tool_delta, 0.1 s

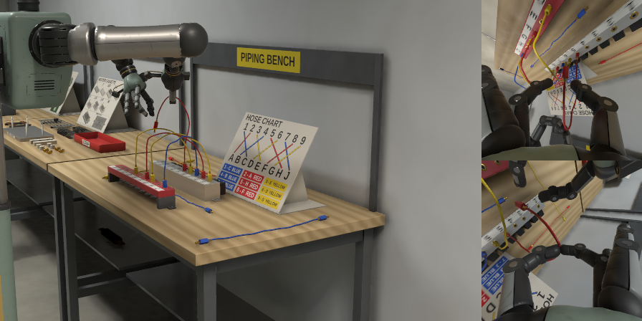R -246 272 2385, -13 64 76, -11 -77 63, 0, tips 0 -11 129, 23 89 140, 0 4 131, -23 78 145. L -332 333 2390, 44 85 -27, 37 11 92, 27, tips 0 23 145, 23 -102 129, 0 -22 147, -23 -102 129. Base. Camera 608, 0 21 98, 100 0 0

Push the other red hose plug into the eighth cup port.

R500500500t500505497i500501500m500494496r500500500 L499502513492500494500t500500500i500500500m500500500r500500500 B500500500
